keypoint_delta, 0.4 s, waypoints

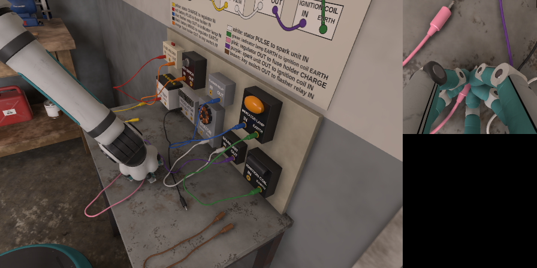R -136 536 545, 4 83 56, 93 18 -33, 7, tips 0 -11 144, 9 -4 143, 5 8 143, -5 14 146, -12 -8 145. Base. Camera 553, 3 59 80, 100 -5 0

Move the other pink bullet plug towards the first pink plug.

R500498500507501497493498502t500500499i499501500m500499500r500494497l504505498 B500500500
